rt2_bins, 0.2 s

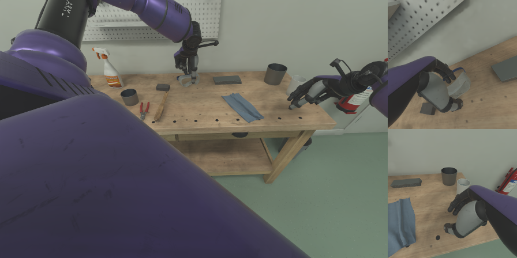R 1000 128 78, -20 46 -86, 96 28 -8, 49, tips 26 45 218, 41 119 219, 11 120 219, -17 70 115, -37 68 104. L 845 775 70, 0 -1 -100, -47 -88 1, 85, tips 26 -26 218, 41 -138 220, 11 -137 220, -18 -70 116, -37 -68 104. Camera 117 55 590, 50 48 -72, 68 -73 -1

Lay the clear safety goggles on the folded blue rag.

0 128 128 128 128 128 128 181 128 128 128 128 128 128 128 128 128 128 128 128 128 128 128 128 128 122 128 128 128 126 128 128 128 128 128 128 128 128 128 128 128 128 128 128 128
